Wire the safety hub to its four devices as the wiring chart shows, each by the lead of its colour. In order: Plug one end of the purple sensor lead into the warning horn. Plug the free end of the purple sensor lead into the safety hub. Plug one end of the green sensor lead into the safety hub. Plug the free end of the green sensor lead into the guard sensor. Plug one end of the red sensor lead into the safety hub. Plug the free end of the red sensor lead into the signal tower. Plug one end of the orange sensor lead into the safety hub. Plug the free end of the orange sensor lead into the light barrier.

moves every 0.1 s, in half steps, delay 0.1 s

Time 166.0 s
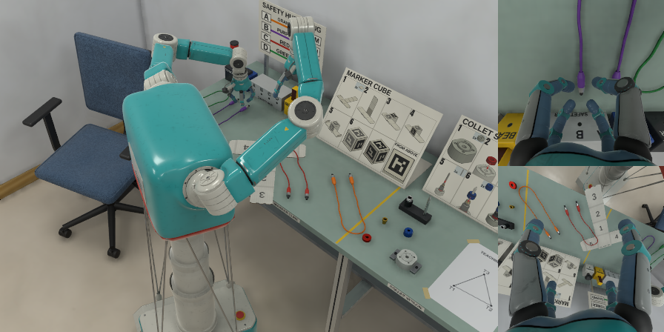C543 R539744605500600500465500594126t500427623i572500623m500572623r428500623e539722539 L495836714507599507400507502039t500529623i523500622m500477622r477500622e421766704

L496550497t500496500i497500501m500503501r503500501
L497532499i496500500m500504500r504500500
L496514497t500496500i495500500m500505500r505500500
L496504497t500496500i495500500m500505500r505500500
Lt500496500i496500500m500505500r505500500
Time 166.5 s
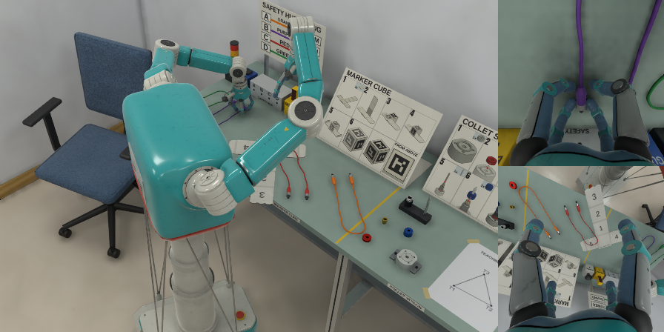C543 R539744605500600500465500594126t500427623i572500623m500572623r428500623e539722539 L495844714508599507400507502029t500524622i518500623m500481623r481500623e422770703

Li495500500m500501500r501500500
Lt500497501
Lt500497501m500499500
R498496501 Lt500497500i501500500r500500499
Lt500496500
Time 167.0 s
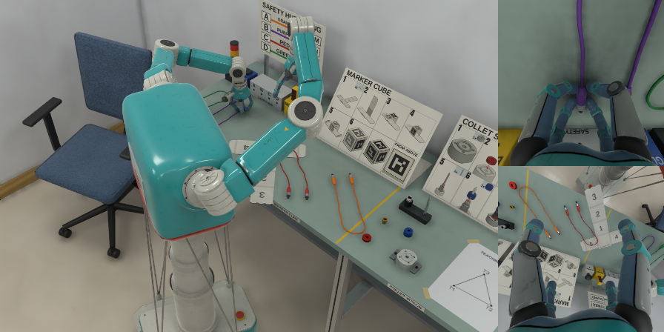C543 R539744605500600500465500594126t500427623i572500623m500572623r428500623e539722539 L495844714507599507400507502024t500519623i515500623m500481624r481500624e422770703

Lt500496500
Lt500496501
Lt500499500i498500499m500505498r503500499
Lt500492495i484500492m500518491r516500492
Lt500484490i473500483m500529482r527500484
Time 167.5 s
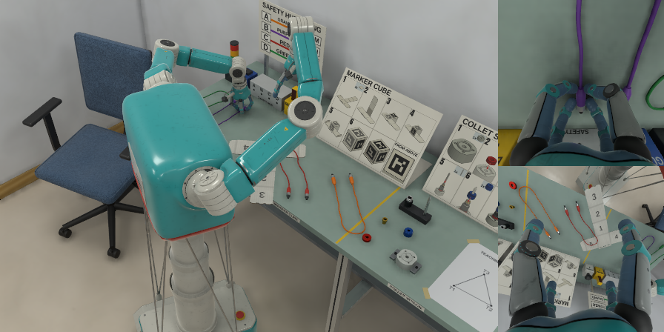C543 R539744605500600500465500594126t500427623i572500623m500572623r428500623e539722539 L495844714507599507400507502018t500515622i514500622m500483623r482500622e422770703

Lt500481487i470500478m500531478r530500479
Li472500479m500529479r529500480
Lt500483489i473500481m500528481r528500482
Lt500489494i481500488m500520488r520500489
Lt500487493i479500486m500522486r522500487
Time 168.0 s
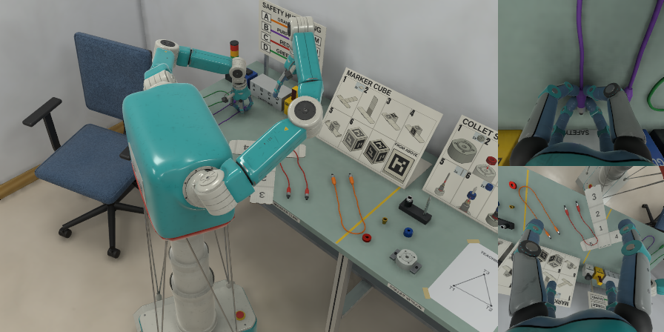C543 R539744605500600500465500594126t500427623i572500623m500572623r428500623e539722540 L495845714508599507400507502014t500513621i512500621m500485622r484500622e422770703

R500496491 L499490498t500484490i474500482m500527482r527500483
R501496466e521490461 L503466496t500483489i473500480m500528481r529500481
R503494436e533476427 L507438492t500486491i477500484m500524485r524500485
R505492412502498499500e536468406 L511416486t500489494i481500488m500520489r520500489
R504494402502494499500e529462389 L516408479502500499500
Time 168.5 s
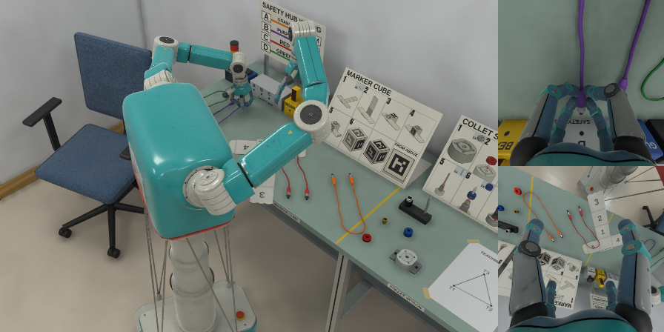C543 R540744593501600501464500593126t500427623i572500623m500572623r428500623e545718525 L496833712508599507400508502015t500513621i512500621m500485622r484500622e421765704

R503496394502490499500e518460379 L530406462
R501496390502488499500e505460372 L547410447m501521488
R504498388503488501500e501476377 L567426433501498497500
R507496394503488501500e502498387 L582448427
R510498394503486501500e501514390 L589476424502500499500
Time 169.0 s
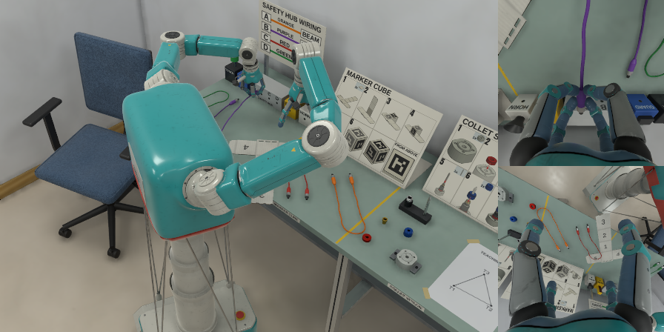C543 R541744563501600504454497589126t500427623i572500623m500572623r428500623e547711492 L511813697509599508400509502015t500513621i512500621m500485622r484500622e435764704

R511498392504486498500 L593496422504500498500
R505498390504486498500 L594514424
R502496392504486500500 L592530434501500497500
R504496393504486500500 L590552452501500497500
R506498392504484498500 L580568469t500487492i479500486m501522486r523500486
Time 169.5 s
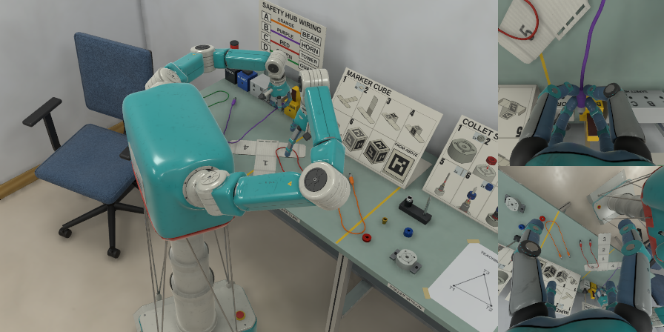C543 R543744530502600509441494581126t500427623i572500623m500572623r428500623e541717461 L540822678510599510401510502015t500513621i512500621m500485622r484500622e463774694

R503496395502484499500e443520403 L559570484501500497500t500485490i476500483m501525483r526500483
R503494398503486501500e433516411 L538562495t500483489i473500480m501528480r528500480
R505496399504488500500 L521550505t500482489m500529479r529500480
R508498395504488498500 L511536508t500483489m500529480r528500481
R509498393502490499500 L504518504t500488493i481500488m500521487r521500488
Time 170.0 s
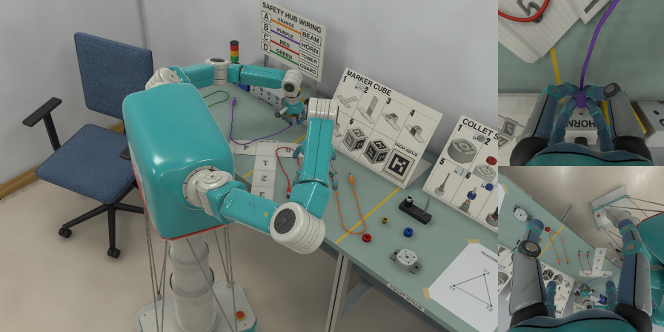C543 R545744502501599513432491572126t500427623i572500623m500572623r428500623e521723437 L548837677511599510401511502014t500513621i512500621m500486622r484500621e471782687

R506498396503492501500
R504496406500494500500
R504494419500496500500
R504494440
R502496459
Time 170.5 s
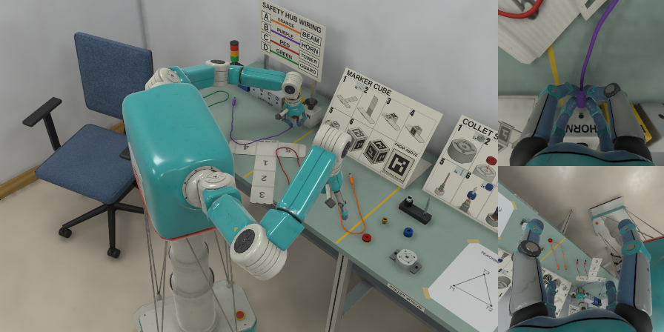C543 R546744481500599515429490569126t500427623i572500623m500572623r428500623e502725427 L548837677511599510401511502014t500513621i512500621m500485622r484500622e471782687

R501496479
hold
hold
hold
hold
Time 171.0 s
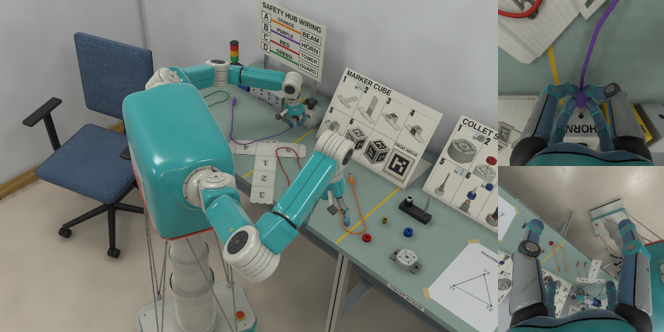C543 R547744479500599514429490570126t500427623i572500623m500572623r428500623e501725426 L548837677511599510401511502014t500513621i512500621m500485622r484500622e471782687

R497496499
R496494500
hold
hold
L507500505504500498500
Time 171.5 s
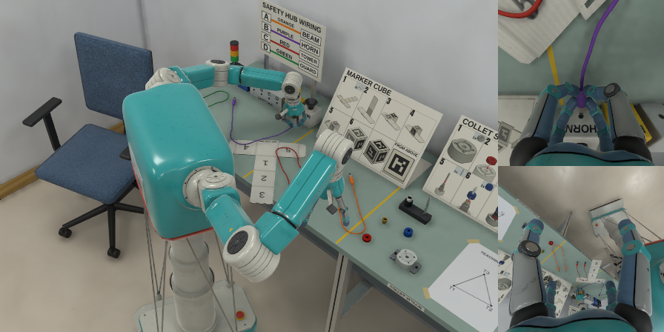C543 R546744479500599514429490570126t500427623i572500623m500572623r428500623e501725426 L548837678511599511401511502014t500513621i512500621m500485622r484500622e471782687

L515504513505500497500
L513504513
L511502513502500499500
L508498512
L506494508
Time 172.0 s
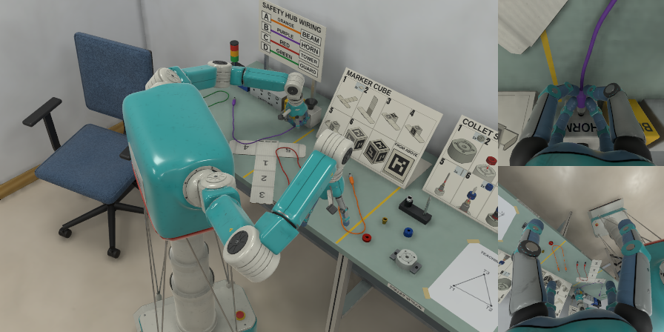C543 R546744479500599514429490570126t500427623i572500623m500572623r428500623e501725426 L551838681512598513401512502015t500513621i512500621m500485622r484500622e473782685

L505494506
R500496500 Lt500486492i478500486m500524485r524500486
Lt500484490i475500483m500527482r527500483
Lt500482488i472500479m500529479r529500480
hold
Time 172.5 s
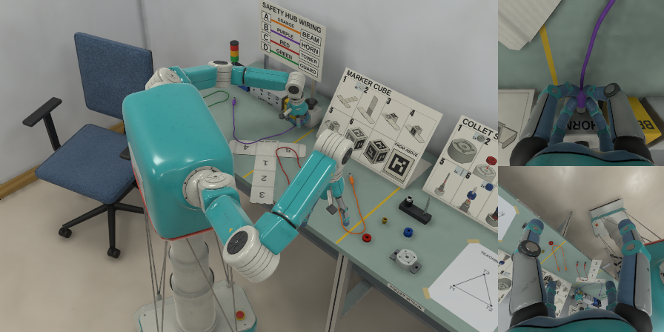C543 R546744478500599514429490570126t500427623i572500623m500572623r428500623e501725426 L552838681512598513401512502014t500513621i512500621m500486622r484500622e474782685

L506494508
L513494512i473500480
L516494514501500497500
L517492516
L517492516
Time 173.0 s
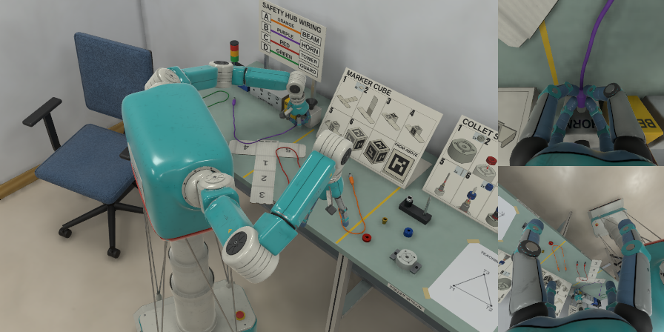C543 R546743478500599514429490570126t500427623i572500623m500572623r428500623e501725426 L553838682512598512401512502014t500513621i512500621m500486622r484500622e475781684

hold
hold
hold
L501494502
L492494493
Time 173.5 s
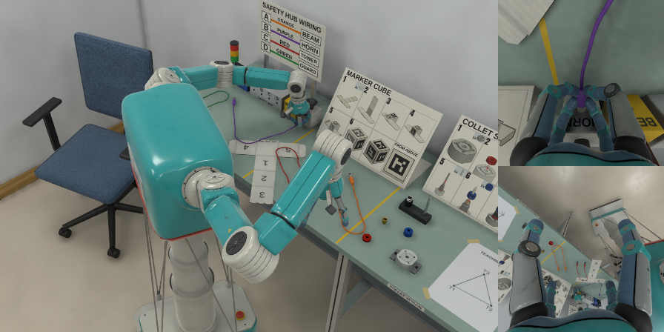C543 R546744478500599514429490570126t500427623i572500623m500572623r428500623e501725426 L553838682513598513401513502014t500513621i511500621m500486622r484500622e475781685

L491496491
Lt500485491i476500483m500526482r526500483
Lt500484490i474500482m500528481r528500482
Lt500483489i473500480m500529479r529500480
hold
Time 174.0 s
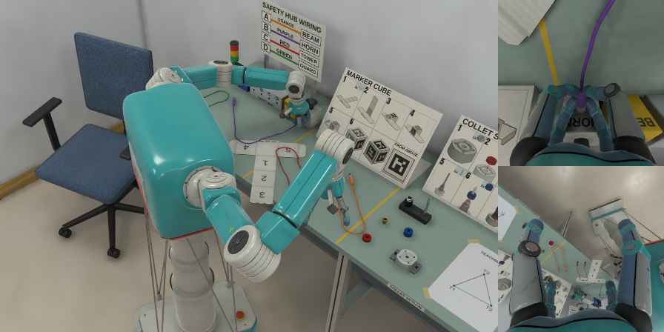C543 R547744479500599514429490570126t500427623i572500623m500572623r428500623e501725426 L553838682513598513401513502014t500513621i511500621m500485622r484500622e474782685

L493498495t500490494i483500488m500520487r520500488
L494498496500500500500t500505500i502500498m500501497r502500497
Lt500516502i517500502m500487501r488500501
Lt500518502i519500502m500484501r486500501
Li519500503m500484502r485500502
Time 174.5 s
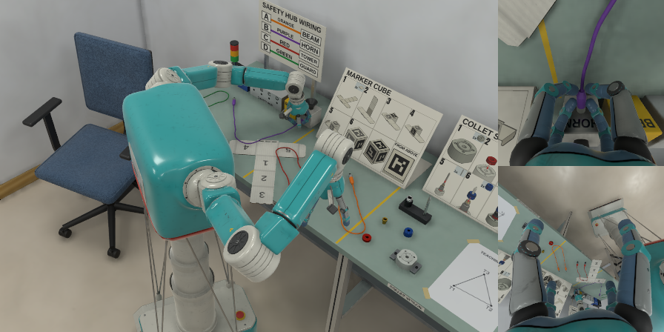C543 R546744479500599514429490570126t500427623i572500623m500572623r428500623e501725426 L552838682513598513401513502035t500525622i522500622m500477622r476500622e473782685

L496494500t500505501i509500501m500492501r492500501
L487472497i503500500m500498500r498500500e489484514
L475448495r501500500
L450438503500498500500i499500500
L428442516500494500500
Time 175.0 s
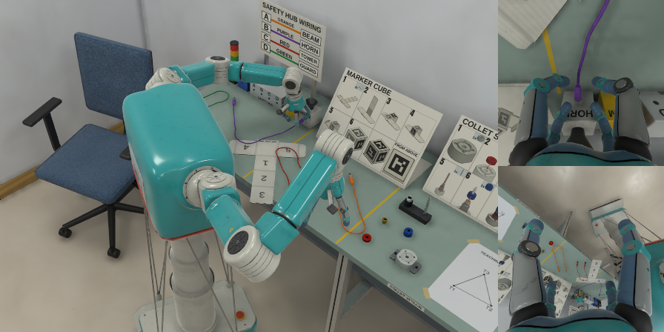C543 R546744478500599514429490570126t500427623i572500623m500572623r428500623e501725426 L544828682513598514401513501047t500530623i530500623m500470623r470500623e468778690

L412452535498482501500
L403462551496470502500
L398470565495462503500
L395478573496456504500
L394486573496454504500
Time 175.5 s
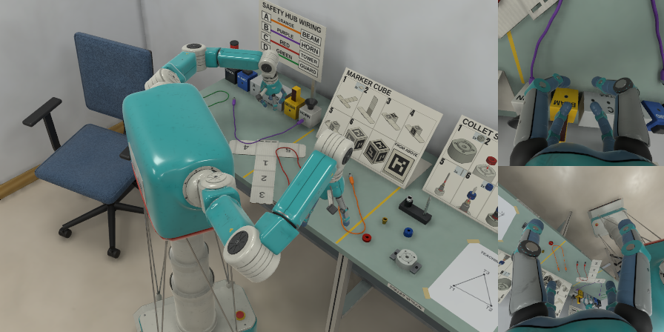C543 R546744479500599514429490570126t500427623i572500623m500572623r428500623e501725426 L520820697508599514405512473047t500530623i530500623m500470623r470500623e444771702

L394492573495452503500
L395500577494454501500e409456510
L400508581494460501500e417454504
L413516577496468502500e432464498
L430526566498476501500e453476496
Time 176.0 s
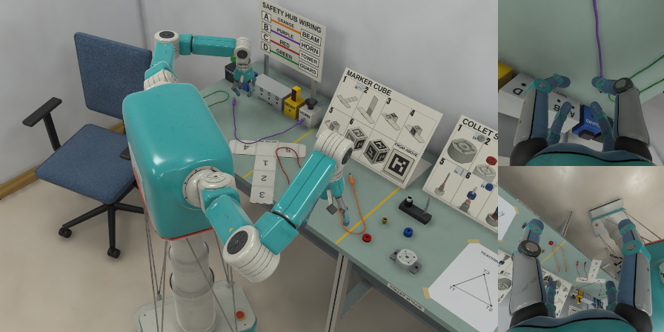C543 R546744479500599514429490570126t500427623i572500623m500572623r428500623e501725426 L491823720501599511424508436047t500530623i530500623m500470623r470500623e421760704

L453534548498488501500
L470538529500496500500
L485524514
L493506504
hold
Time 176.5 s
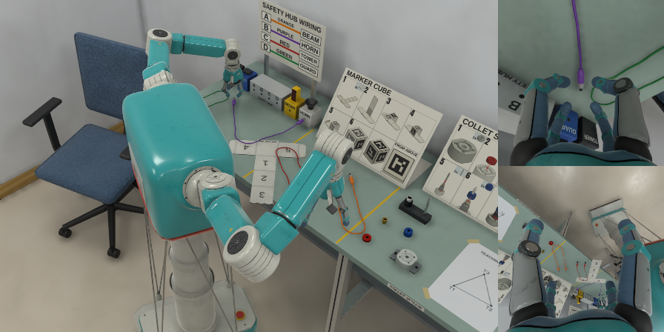C543 R546744479500599514429490570126t500427623i572500623m500572623r428500623e501725426 L485830725501599511426508433047t500530623i530500623m500470623r470500623e416760704

hold
L501520497t500496500i496500500m500504500r504500500
L501542497498500501500t500495500m500505500r505500500
L499550498t500495500i496500500r505500500
L500544500t500495500i496500500m500505500r505500500
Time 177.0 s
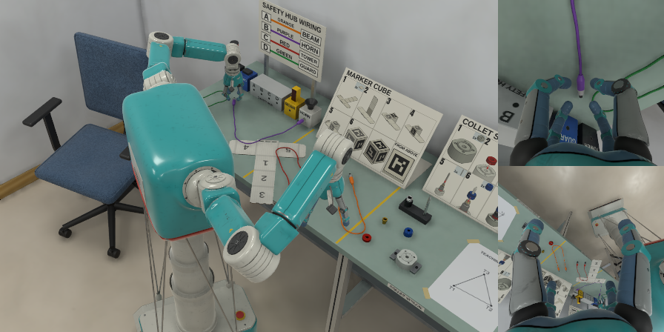C543 R546744479500599514429490570126t500427623i572500623m500572623r428500623e501725426 L485837725500600510426507433039t500526623i527500623m500473623r474500623e417764703

L500536500t500495500i496500500m500505500r505500500
L500528500t500495500i496500500m500505500r505500500
L499514498t500495500i495500500m500505500r505500500
L498504501t500495500i495500500m500505500r505500500
Lt500495500i496500500m500505500r505500500
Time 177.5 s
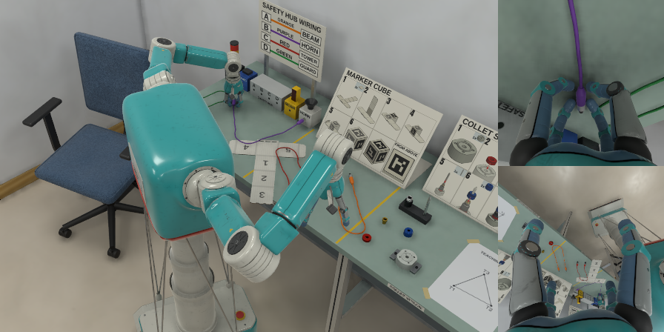C543 R546744478500599514429490570126t500427623i572500623m500572623r428500623e501725426 L485844725500600510426507433025t500518623i521500623m500480623r480500623e418768703

Lt500496500i496500500m500505500r505500500
L500500500t500496500i496500500m500501500r501500500
Lt500496500i496500500
Lt500501500i496500500
Lt500497498i495500498m500508497r508500497
